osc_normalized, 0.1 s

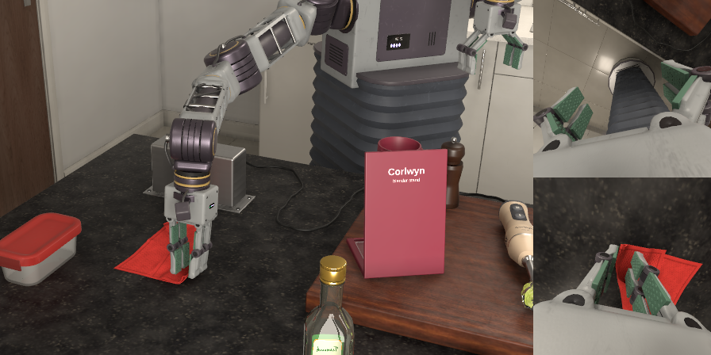R 608 -766 30, 9 -9 -99, -72 -69 -1, 24. L 430 -6 270, 0 0 -100, 0 -100 0, 112. Camera 1790 -1124 761, -84 36 -41, 39 92 2

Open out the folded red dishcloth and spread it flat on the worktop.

[0.000, 0.000, 0.000, 0.000, 0.000, 0.000, 0.57, 0.000, 0.000, 0.000, 0.000, 0.000, 0.000, -1.00]
